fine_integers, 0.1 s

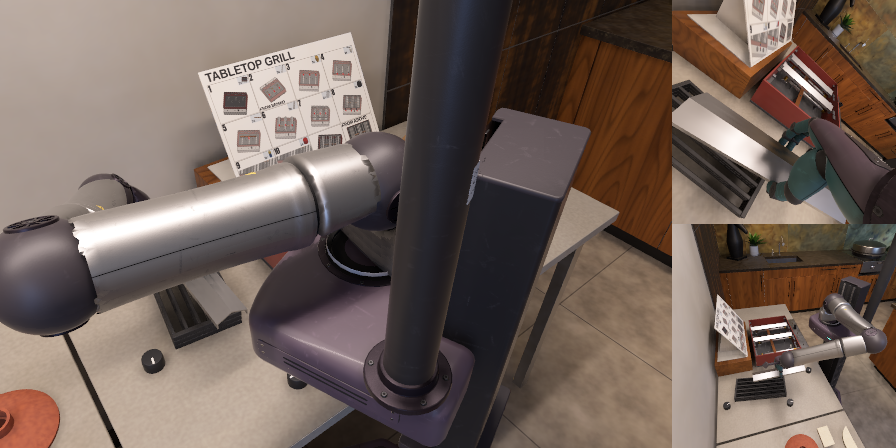R 426 -6 162, 0 2 -100, -37 -93 -2, 54, tips 15 10 124, 24 79 125, 6 79 125, -10 43 56, -22 41 51. Base. Camera -151 461 833, 39 -67 -64, -86 -51 1
42647,-606,16218,-30678,5838,109,5351,1481,1018,12436,2399,7861,12525,610,7876,12536,-1034,4279,5588,-2168,4097,5109,0,0,0

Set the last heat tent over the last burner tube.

39476,-2659,16970,-30703,5863,141,3857,1561,2311,12328,2293,7315,12532,595,7278,12419,-1059,4312,5570,-2119,4095,5101,-1,4,0
